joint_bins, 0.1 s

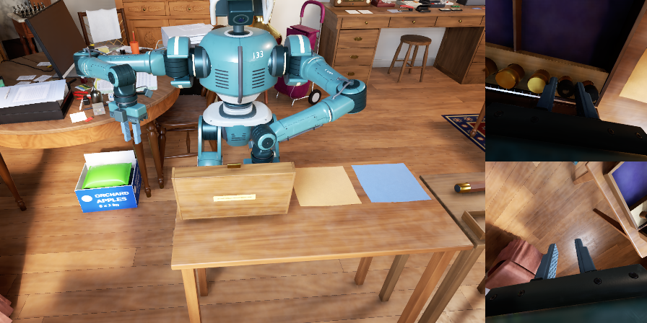R joints 89 92 -78 133 -86 96 -111, 308 -362 947, 7 -3 -100, 46 89 1, 30. L joints 89 22 -104 96 -92 75 -104, 441 50 813, 0 0 -100, -2 100 0, 31. Torso joints 331. Base. Camera 1253 -58 1529, -81 5 -59, 6 100 0

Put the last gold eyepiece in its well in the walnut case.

125 113 128 128 128 126 152 70 128 128 128 128 128 128 128 96 128 128 128 128
